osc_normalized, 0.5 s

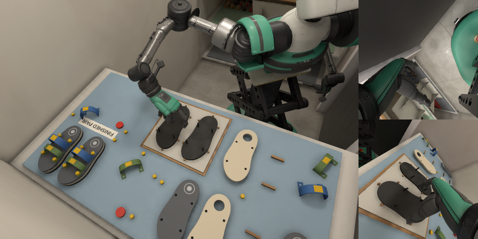R 211 -554 917, 9 -9 -99, 67 75 -1, 95, tips 15 -8 124, 24 102 126, 7 102 125, -10 40 66, -21 39 59. L 12 275 603, -77 -19 -61, -26 -78 57, 96, tips 15 12 123, 21 -106 124, 4 -106 125, -13 -107 122, -28 -104 102. Base. Camera 705 -572 1596, -58 5 -81, 23 97 -10

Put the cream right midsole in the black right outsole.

[0.325, 0.343, 0.079, 0.035, 0.033, -0.002, -0.99, 0.000, 0.000, 0.000, 0.000, 0.000, 0.000, 0.000, 0.000, 0.000, 0.000, 0.000, 0.000, 0.000, 0.000, 0.000, 0.000, 0.000, 0.000, 0.000, 0.000, 0.000, -1.00, 0.000, 0.000, 0.000, 0.000, 0.000, 0.000, 0.000, 0.000, 0.000, 0.000, 0.000, 0.000, 0.000, 0.000, 0.000, 0.000, 0.000, 0.000]
